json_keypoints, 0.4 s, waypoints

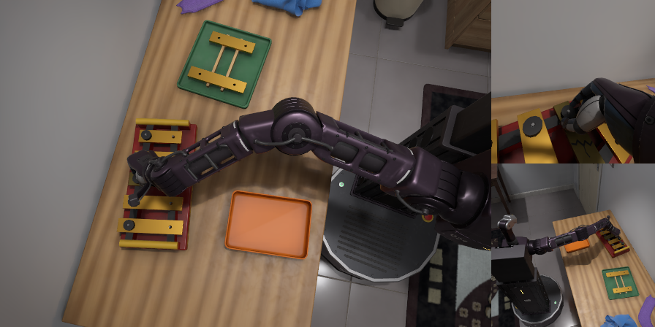R 256 -779 84, 32 -21 -92, -54 -84 0, 14, tips 13 20 104, 12 57 105, 5 36 63, -8 34 56, -18 33 50. Base. Camera 315 -458 892, -23 -10 -97, -37 93 -1
{"arm": {"points": [217.6, -754.1, 194.8, 265.0, -765.0, 83.8, 246.8, -793.2, 83.9], "thumb": [12.9, 20.5, 104.0], "index": [12.4, 57.0, 105.3], "middle": [5.4, 36.3, 62.5], "ring": [-8.1, 33.9, 55.6], "little": [-18.2, 33.1, 50.0]}, "base": [0.0, 0.0, 0.000]}

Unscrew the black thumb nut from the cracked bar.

{"arm": {"points": [251.6, -781.7, 205.0, 256.3, -771.3, 85.1, 260.1, -791.0, 85.3], "thumb": [14.0, 35.9, 100.3], "index": [14.8, 43.4, 101.4], "middle": [5.4, 36.3, 60.0], "ring": [-8.2, 33.9, 53.6], "little": [-17.2, 33.1, 48.0]}, "base": [0.0, -0.1, 0.000]}
